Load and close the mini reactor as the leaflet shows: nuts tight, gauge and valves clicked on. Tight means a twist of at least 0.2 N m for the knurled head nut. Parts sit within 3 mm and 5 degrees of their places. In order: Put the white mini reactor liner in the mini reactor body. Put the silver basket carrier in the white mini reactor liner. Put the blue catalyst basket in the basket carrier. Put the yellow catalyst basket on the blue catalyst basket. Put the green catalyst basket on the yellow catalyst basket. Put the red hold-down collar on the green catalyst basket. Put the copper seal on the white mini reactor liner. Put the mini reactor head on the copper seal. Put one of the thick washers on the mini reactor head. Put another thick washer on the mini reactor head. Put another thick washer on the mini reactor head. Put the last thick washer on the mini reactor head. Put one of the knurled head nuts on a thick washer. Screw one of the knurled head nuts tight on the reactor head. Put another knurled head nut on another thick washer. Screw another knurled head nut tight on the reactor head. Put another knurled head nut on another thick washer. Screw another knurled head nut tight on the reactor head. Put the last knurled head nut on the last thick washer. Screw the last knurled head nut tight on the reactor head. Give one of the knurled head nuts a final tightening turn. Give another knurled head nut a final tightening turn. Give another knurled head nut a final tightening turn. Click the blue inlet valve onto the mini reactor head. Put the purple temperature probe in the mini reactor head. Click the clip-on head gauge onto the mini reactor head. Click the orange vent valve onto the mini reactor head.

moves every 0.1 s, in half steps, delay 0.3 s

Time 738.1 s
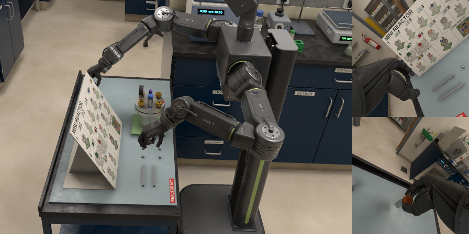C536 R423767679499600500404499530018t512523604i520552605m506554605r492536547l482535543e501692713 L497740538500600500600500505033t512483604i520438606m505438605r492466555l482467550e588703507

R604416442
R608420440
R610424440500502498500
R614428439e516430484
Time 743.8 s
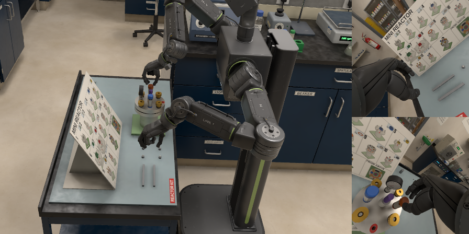C536 R490736640500600500405500530016t513524604i520554605m505552605r491534555l482532550e513647694 L497740538500600500600500505033t512483604i520438606m505438605r492466555l482467550e588703507

R502500502i500496500m500498500
R502506502t500504500
R502512502t501508497i499497499m500496498l500500499
R502518502t500501500i500499500m500499500l500501500
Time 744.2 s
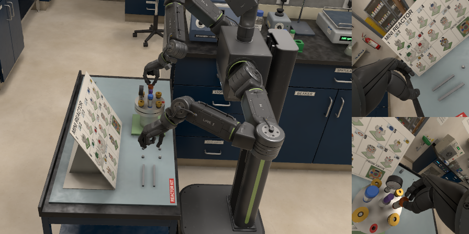C536 R490736640500600500405500530008t513529604i520549605m505548605r491534555l482532550e513647694 L497740538500600500600500505033t512483604i520438606m505438605r492466555l482467550e588703507

R502520502t500506498i499497499m500497499l500500499
R504524504t500504499i499498499r500500499l500500499
R502528504m500499500r500500498l500500498
R502528504
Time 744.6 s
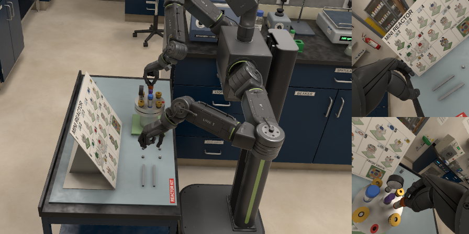C536 R490737640499600500405500530000t513533603i520547605m505545604r491534555l482533550e513648693 L497740538500600500600500505033t512483604i520438606m505438605r492466555l482467550e588703507

Rt501504499i499495499r500501498
hold
Rt501506498m500498499l501501499
Rt501507498i499494498r500500499
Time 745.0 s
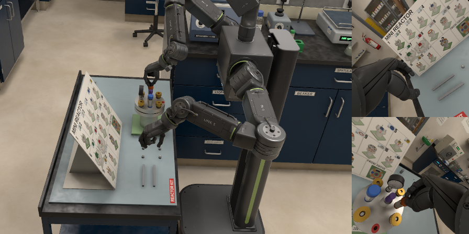C536 R491738640499600499405499530000t513535602i520549605m505544604r491534553l482533548e512648693 L498740538500600500600500505033t512483604i520438606m505438605r492466555l482467550e588702507

Rt502507498i499493498m500498499l500500499
R499522506t502508497i498492497m500497499r500500498l500500499
R499512506t502508497i498491497l500500498e499500492
R499502506t502507498r500500498e504494496
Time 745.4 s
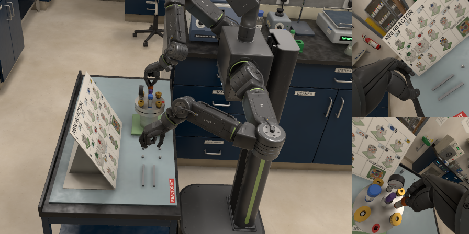C536 R491738639498600499405499530000t512536602i520549606m505544603r491535552l482534547e512648693 L498740538500600500600500505033t512483604i520438606m505438605r492466555l482467550e588702507

R499492506t502504499i498493498m500499500r500500498l501501498
R499488506t501503499i499495498m500501500l500500499
R501488508t500494501i499502499m500507501r500500502l500500501
Rt499484503i501512501m500514502r500498503l501498503
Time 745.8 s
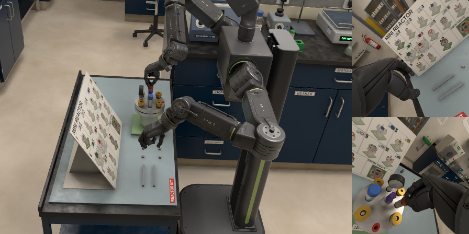C536 R491738639500600500405500530000t512536602i520549606m505543603r492534550l482534545e513648693 L497740538500600500600500505033t512483604i520438606m505438605r492466555l482467550e588702507

Rt499482503i500514501m500515502r500499505l500499505
R502498504r500500504
Rt500493500
hold
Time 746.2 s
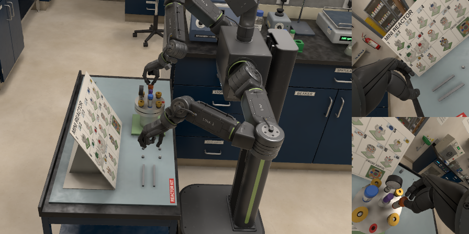C536 R491736640500600500405500530013t513528604i520554605m505554605r492533552l482533547e513647694 L497740538500600500600500505033t512483604i520438606m505438605r492466555l482467550e588703507

Rr500500501l501500501
hold
hold
R500504502
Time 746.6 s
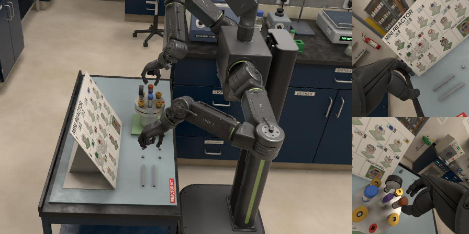C536 R490736640500600500405500530030t512518604i520560605m505561606r492534555l482533550e513647694 L497740538500600500600500505033t512483604i520438606m505438605r492466555l482467550e588703507

R500514502
R500522502
R502526502
R502524502
hold
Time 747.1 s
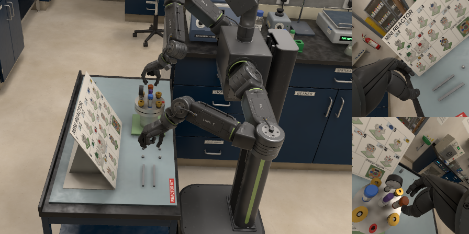C536 R490737641500600500405500530030t512518604i520560605m505561606r492534556l482533550e513647694 L497740538500600500600500505033t512483604i520438606m505438605r492466555l482467550e588703507

hold
hold
Rt500505500i500495500m500494499
hold
